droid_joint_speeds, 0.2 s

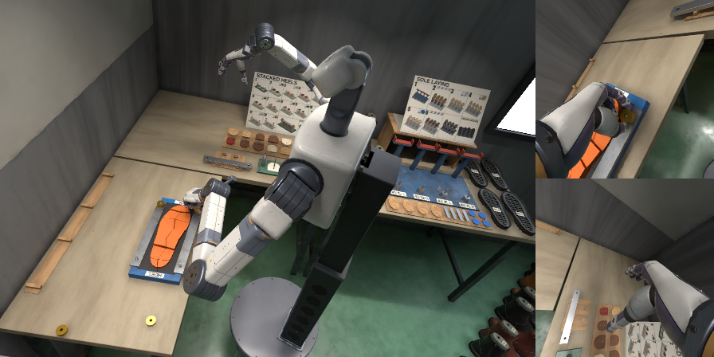R joints 72 62 -43 112 -112 94 -141, 538 -317 432, 0 0 -100, 100 0 0, 96, tips 15 -12 123, 21 106 124, 4 106 125, -13 107 122, -28 104 102. L joints 23 30 -61 115 5 -76 55, 438 61 54, 0 0 -100, -98 21 0, 7, tips 3 -31 124, 26 -61 125, 7 -45 70, -10 -41 62, -22 -41 55. Torso joints 815. Camera -39 786 1066, 22 -70 -68, -89 -43 16

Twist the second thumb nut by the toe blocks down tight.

[0.00, 0.00, 0.00, 0.00, 0.00, 0.00, 0.00, 0.00, 0.000, 0.000, 0.000, 0.000, 0.000, 0.000, 0.000, 0.000, 0.000, 0.000, 0.000, 0.000, 0.000, 0.000, 0.000, 0.00, 0.00, 0.00, 0.00, 0.00, 0.00, 0.00, 1.00, -0.020, 0.025, 0.005, 0.017, -0.022, 0.009, 0.000, 0.000, 0.000, 0.000, 0.000, 0.000, 0.000, 0.000, 0.000, 0.000]
